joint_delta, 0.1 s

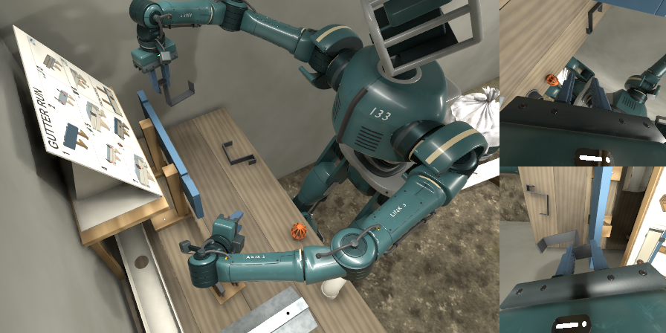R joints 104 56 -80 76 -85 109 -85, 509 -383 370, 5 6 -100, 96 29 6, 28. L joints 84 14 -96 44 -34 101 -13, 486 36 221, -65 -56 -52, -33 -41 85, 30. Torso joints 418. Base. Camera 667 425 1043, -29 -52 -80, -88 48 0

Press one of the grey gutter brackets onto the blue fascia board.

R477489476413454486537472 L499499500498500501499500 B500500500
